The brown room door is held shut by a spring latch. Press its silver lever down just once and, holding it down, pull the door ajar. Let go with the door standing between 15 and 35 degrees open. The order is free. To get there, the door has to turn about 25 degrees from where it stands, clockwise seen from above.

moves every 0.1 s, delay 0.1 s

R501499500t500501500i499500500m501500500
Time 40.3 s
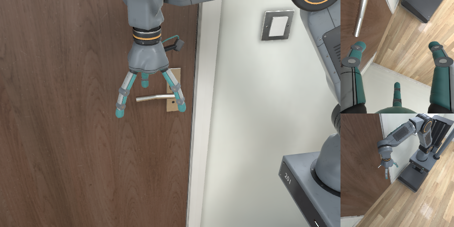C535 R488608421500600500518500402142t500418647i571541647m429541647e567538418

R501500501500501501500t500512500i490494500m510494500
R501501501499504504500
R501502503499507507500t500510499i491495499m509495499
R501502504498511511500t500507499i491495499m509495499
R501503505497514513500t500506500i490495500m510495500
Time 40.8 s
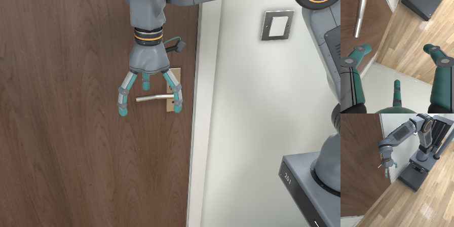C535 R488609422496600499513500401121t500431647i560534647m440534647e570536419

R501504506496516515500t500506500i490494500m510494500
R501504506495517516500t500506500i489494500m511494500
R501504506495517517500t500507500i490494500m510494500
R501504506495518517500t500508500i490494500m510494500
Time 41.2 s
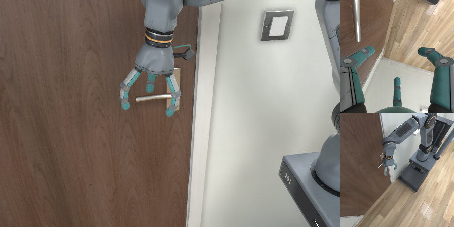C535 R488610423479598497496496400097t500439646i547527647m453527647e579531419

R501505506495518517500t500508500i490494500m510494500
R501505506495518516500t500509500i490494500m510494500
R501505506494518516500t500509500i490494500m510494500
R501506506494517517500t500511500i491494500m510494500
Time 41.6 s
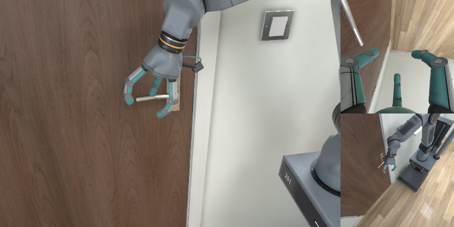C535 R487612425463593498480490403076t500448646i537521647m463521647e585529419

R501507506494517517500t500512500i496497500m504497500
R501507506494517517500t500512500i496498500m504498500
R501508506494517517500t500502500
R501507506494517517500t500508498i485492495m515492495
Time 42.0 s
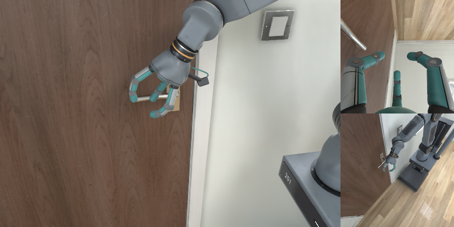C535 R487614427447585500465478409054t500462647i529517647m471517647e591527419

R501508506493516517500t500505500i499500500m501500500
R501507506493516518500t500512497i488493495m512493495
R502507507492516519500t500501501i506504502m493504502
R502507507492516519500
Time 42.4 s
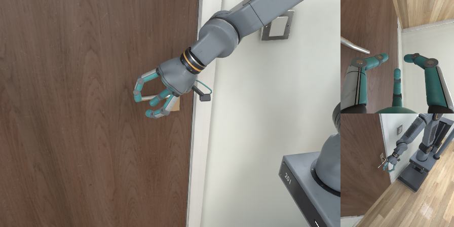C535 R487616429432573505454464419038t500470646i522513645m478513645e594526419

R502507507491516520500
R501507508490515520500i504502501
R501507509490515520500
R501507509490514520500
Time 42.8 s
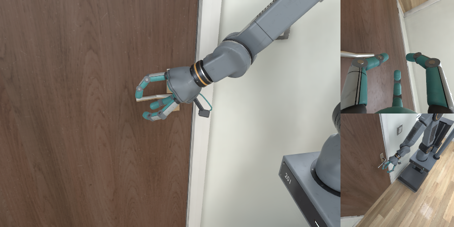C535 R487618431420558512451446432047t500468647i527516646m473516646e593526419

R501507510490514520500
R501507512490514521500
R501508513490514521500
R501509516490514521500
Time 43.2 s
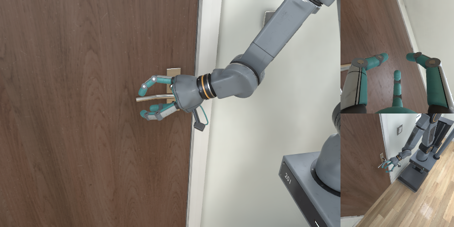C535 R487620435410539521456427449047t500468647i527516646m472516646e583530419

R501511518491514521500
R502512523492514521500
R504514526493514520500
R505512530494513519500
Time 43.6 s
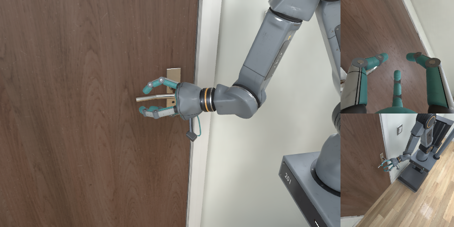C535 R487623442408521532467413463047t500468647i527516646m472516646e569537420

R506509532495511517500
R506504533496509516500
R506498531498508514500
R505494526499506511500
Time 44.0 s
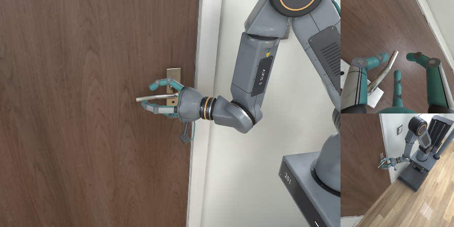C535 R489626452410507542480406472047t500468647i527516646m472516646e557544425

R503492520500504509500
R502493513
hold
hold
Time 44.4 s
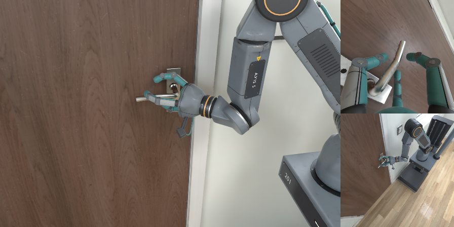C535 R490624458411499546487405473047t500468647i527516646m472516646e556546428

hold
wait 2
Rt500501500i499499500m502499500
Rt500514502i491495502m509495502
hold
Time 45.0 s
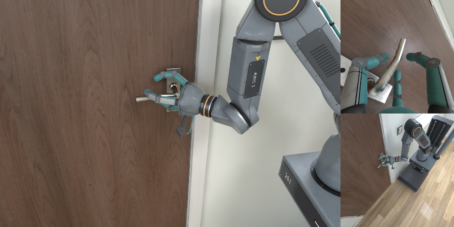C535 R490623459411498546488404473046t500469647i527516646m473516647e556546428

Rt500516500i491495502m509495502
Rt500512498i489494500m512493499
Ri488493498m511493498
Ri490494498
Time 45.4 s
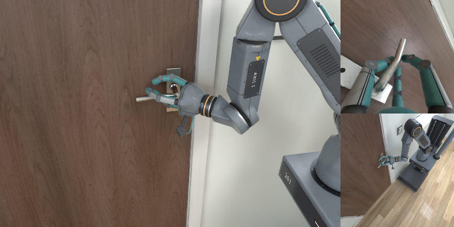C535 R490623459411498546488404473012t500488647i513508648m487508648e556546428

Rt500504499
Rt500505498i497498499
Rt500506499
Rt500505499
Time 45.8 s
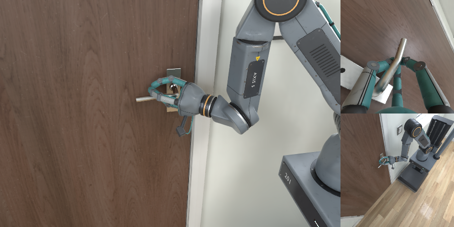C535 R490623459411498546488404473002t500492647i507505647m491505647e556546428

Rt500503499
Rt500501499
Rt500499499
Rt500497499
R500499501499501500500t500497499
R500499503t500497499
R500500503500501499500t500499500
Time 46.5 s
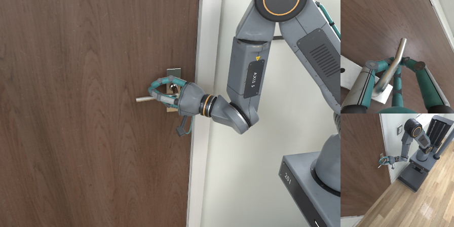C535 R490623459411498546488404473004t500489646i507504647m491505647e556546428

R500502502501501497500t500501501
R500506501503500492500t500502501
R500511500505500486500
R500515500506499481500
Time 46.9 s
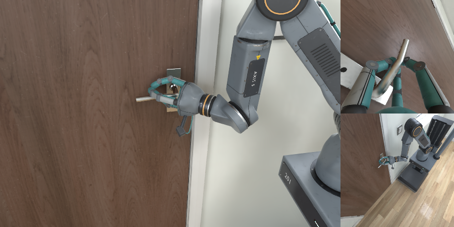C535 R490625459412502547483406472003t500489646i507505647m491505647e556546428

R502518500507498478500i501498500
R504519500507497476500i501495499
R506518500507496476500i502492499
R507516499506496479500i501489498
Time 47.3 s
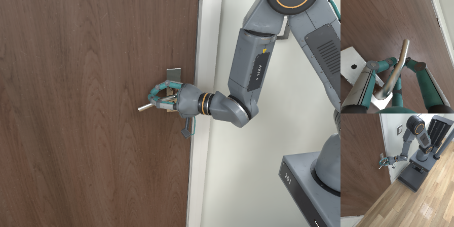C535 R490630460413519546463414464004t500490646i507507647m491505647e560542427

R507512499505497483500i501486497
R506508496503498489500i500486496
R505504492502499494500i498487496
R504502485i496491496
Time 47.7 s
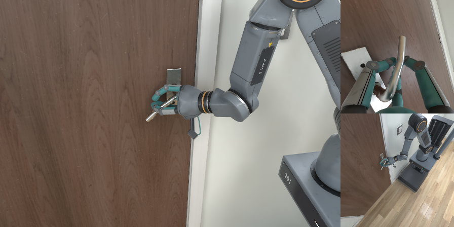C535 R491635459416531545450424458003t500490646i509502647m491505647e565539426

R505501477i495493496
R505501469500501499500i495495496
R505500461i495496496
R504500453500502500500i497496496
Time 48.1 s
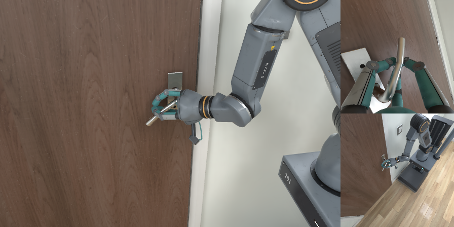C535 R492635450417532546448425459002t500490647i505503646m491505647e565539420

R502500446i499497497
R500500440501502501500i502497499m501500500
R499500437501502501500i504496501
R497500434501502501500t500502500i507496503
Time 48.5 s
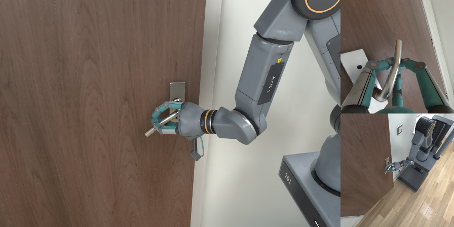C535 R492635433418531548448425459003t500489647i505505645m490505647e565539407

R494500434500502501500i509495504
R492500435500502501500t500503499i509494503
R490500436500502501500i506492502
R490500440500502501500i502492499
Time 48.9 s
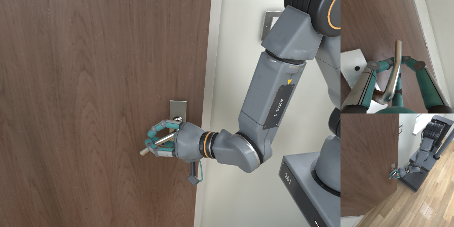C535 R490635415419530550448425460005t500491647i511505649m491505647e565541396

R489500444500502501500t500501499i497492496
R489500451
R490500457t500498501i494500496
R492500464500501500500t500497501i491500494
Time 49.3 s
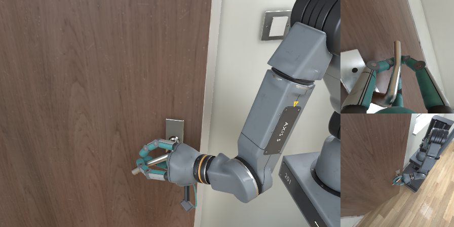C535 R486635398419530551447425461004t500491646i511504649m491505647e566545384

R493500471i489500494
R495500478500501501500t500498501i490494493
R497500485i493489494
R498498491500501502500t500502500i496483495
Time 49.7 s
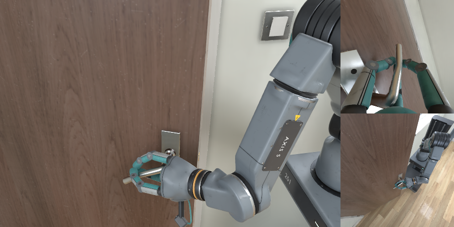C535 R483635388420529552447425461006t500488648i504510645m491505647e565548378

R499496496499501505500t500504498i498480495
R498493500498502509500t500507497i498480496
R497490502497502514500t500509496i500481496
R497486502496503518500t500510494i500485496
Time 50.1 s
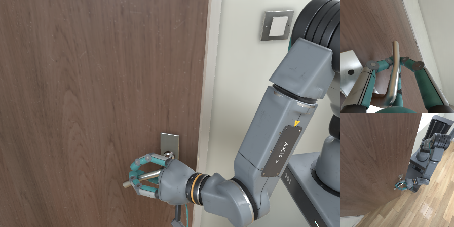C535 R483634387419525553451421463003t500488648i506500646m491505647e565549377

R497484502495503521500t500511494i500490497
R498483502495502521500t500512493i499496497
R499483502495501521500t500501500i499507500
R500485502496501518500i499505500
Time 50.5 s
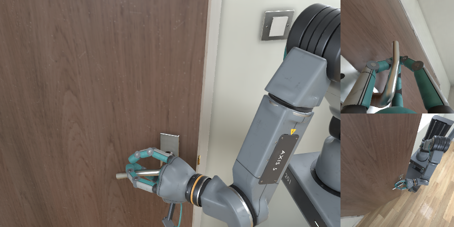C535 R481628388417509554470410469001t500491646i507502646m491505647e562552375

R500488502497501515500
R501491501498500512500
R501493501498500509500i501497500
R501494501499500507500i501496499
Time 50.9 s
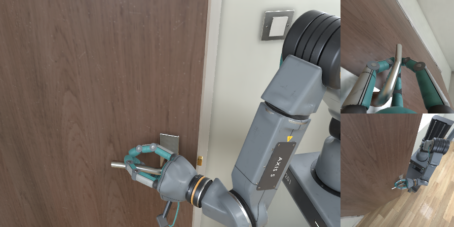C535 R481624388416499555483406472003t500490647i507505647m491505647e561554374

R501494501499500506500i501495499
R501495501499500505500i501496499
Ri500498500
Ri499501500
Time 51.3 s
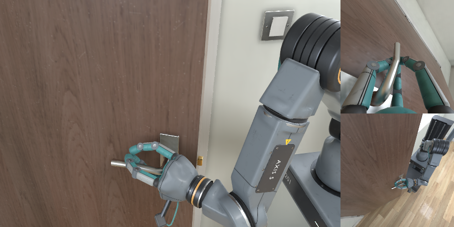C535 R482623388416495555488404473003t500490647i508502646m491505647e560555373

R500499501i499502500
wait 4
R501498502
hold
hold
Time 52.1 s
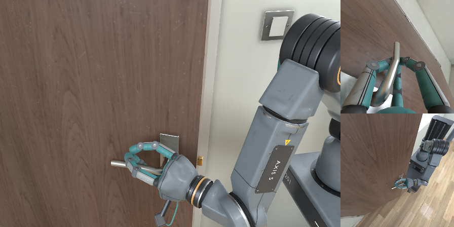C535 R481623388416494555489404473003t500490647i507504647m491505647e560554373

hold
Rt500495500i506504500m496502500
R500500501t500483500i516510500m486508500
R499501498500498500500t500479500i520512500m482511500
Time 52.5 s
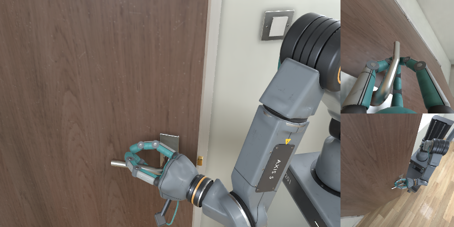C535 R482623388416494555489404473013t500484647i512507646m487507647e560554373

R497503494500496500500m485509500
R494506486500491500500
R491509478500486500500i503502500
R489508470500481500500
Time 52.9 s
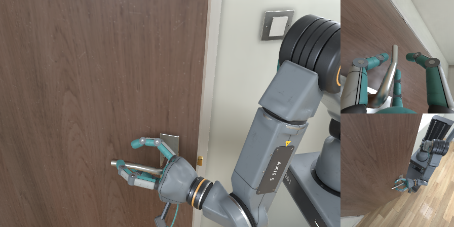C535 R480624385413494550491404472046t500469647i527516646m473516647e560555373

R489504464500477500500
R492500459500475500500
R495498456499474500500
R499497455500473500500
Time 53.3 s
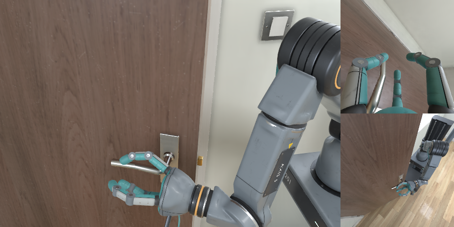C535 R476625371403494524499404471047t500468647i527516646m473516647e559556373

R502496454500473500500
R506496456500474500500
R508496458500476500500
R509496466500480500500
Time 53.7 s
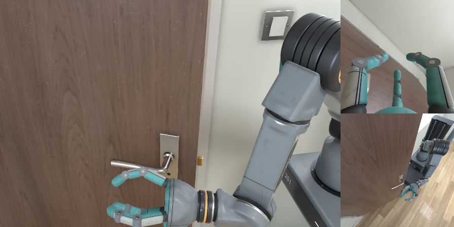C535 R477625358400494500506404471047t500468647i527516646m473516647e560554373

R508497475500485500500
R505498485500490500500
hold
hold
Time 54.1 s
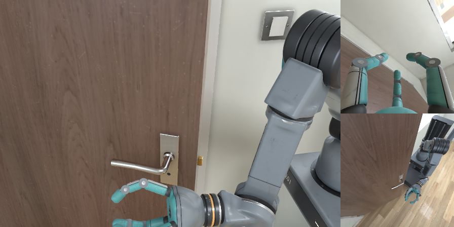C535 R479624349401494484510404473047t500468647i527516646m473516647e561553374

hold
hold
hold
hold
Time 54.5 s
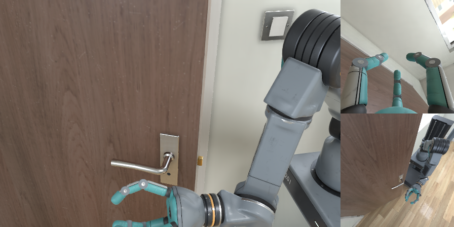C535 R479624348402494483511404473047t500468647i527516646m473516647e561553374

hold
hold
hold
hold
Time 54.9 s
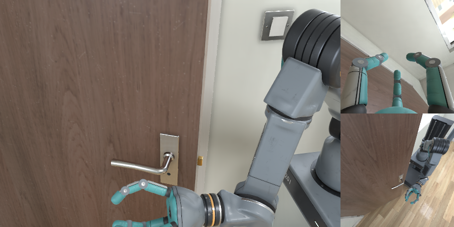C535 R479624349402494483511404473047t500468647i527516646m473516647e561553374

hold
hold
hold
hold
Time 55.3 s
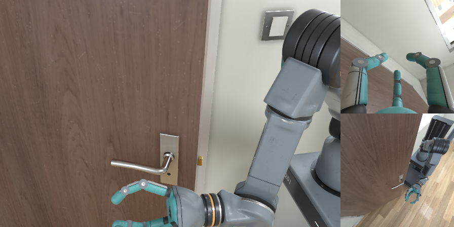C535 R479624349402494483511404473047t500468647i527516646m473516647e561553374

done
